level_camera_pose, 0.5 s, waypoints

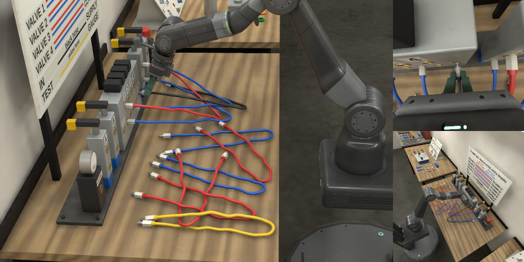R -200 945 1709, -41 91 5, 12 0 99, 13. Base. Camera 1025, -3 54 84, 100 5 0
R450736677459591505512500599013 B500500500

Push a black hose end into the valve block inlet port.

R447736678459591505512500599000
